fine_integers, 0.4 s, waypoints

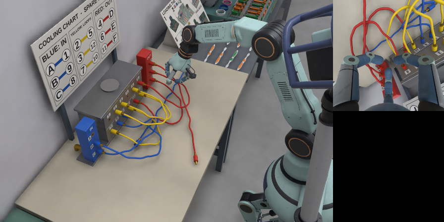R 550 -128 1031, 32 16 -93, 83 43 36, 26, tips 0 -21 132, 18 10 133, -18 10 133. Base. Camera 89 896 2014, 30 -63 -72, -91 -42 -1
54980,-12834,103109,15085,24898,4544,2582,0,-2114,13239,1798,1021,13262,-1813,1044,13260,0,0,0

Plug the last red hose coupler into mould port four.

48224,-6369,102351,8829,28634,5181,367,0,-1003,12729,323,242,12418,-340,229,12416,-33,18,0
